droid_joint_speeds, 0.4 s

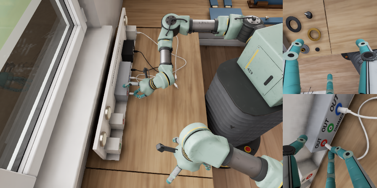R joints 90 30 -109 101 75 -101 -39, 626 -216 780, 59 -34 -74, -64 36 -68, 46, tips 0 -73 147, 6 8 149, -6 9 149. L joints 115 35 -102 77 -112 120 -90, 561 243 991, 0 0 -100, 0 -100 0, 142, tips 0 82 147, 71 -41 147, -71 -41 147. Torso joints 232. Base. Camera 716 337 1690, -11 -50 -86, -96 29 -4

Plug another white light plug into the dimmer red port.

[0.00, 0.00, 0.00, -0.02, 0.00, 0.01, -0.02, 0.78, 0.000, 0.000, 0.000, 0.000, 0.000, 0.000, 0.000, 0.000, 0.000, 0.00, 0.00, 0.00, 0.00, 0.00, 0.00, 0.00, 0.00, 0.000, 0.000, 0.000, 0.000, 0.000, 0.000, 0.000, 0.000, 0.000, 0.000, 0.000, 0.000, 0.000]
